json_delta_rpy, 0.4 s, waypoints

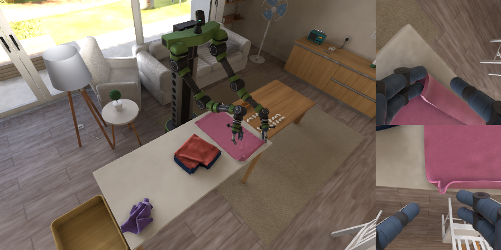R 785 -187 952, 37 3 -93, -17 99 -4, 45, tips 0 -32 145, 12 30 147, -12 31 147. L 876 111 818, 55 -29 -79, 47 -68 57, 30, tips 0 23 145, 12 -22 146, -12 -25 147. Base. Camera 1224 -1104 2140, -49 45 -75, 63 78 5

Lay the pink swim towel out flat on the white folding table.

{"right": {"position": {"x": -0.1, "y": -0.1, "z": 0.1}, "thumb": {"thumb_x": 0.0, "thumb_y": -0.1, "thumb_z": -0.1}, "index": {"index_x": 0.0, "index_y": -0.3, "index_z": 0.0}, "middle": {"middle_x": 0.0, "middle_y": 0.2, "middle_z": 0.0}}, "left": {"position": {"x": -7.1, "y": 28.2, "z": 22.9}, "rotation": {"roll": -0.1, "pitch": 0.5, "yaw": 0.0}, "grip": 0.23, "thumb": {"thumb_x": 0.0, "thumb_y": -0.1, "thumb_z": 0.0}, "index": {"index_x": 0.0, "index_y": -0.6, "index_z": 0.3}, "middle": {"middle_x": 0.0, "middle_y": 3.0, "middle_z": 0.0}}, "base": {"forward": 0.1, "left": 0.0, "turn_left": 0.0}}
